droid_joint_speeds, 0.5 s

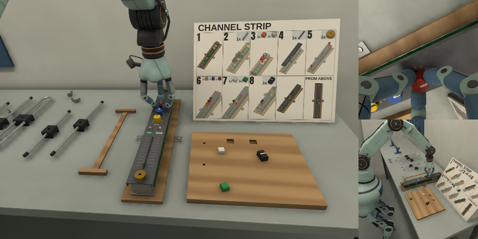R joints -8 35 95 -3 42 49, 517 68 59, 1 -1 -100, 77 -64 2, 12, tips 0 -12 146, 13 8 146, -13 8 145. Torso joints 280. Base. Camera -8 -227 404, 76 34 -56, 38 -92 -5

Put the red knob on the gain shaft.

[0.01, -0.01, -0.01, 0.00, 0.03, -0.01, 0.76, 0.000, -0.042, 0.006, 0.036, 0.017, 0.011, -0.035, 0.019, 0.011, 0.000, 0.000, 0.000, 0.000]
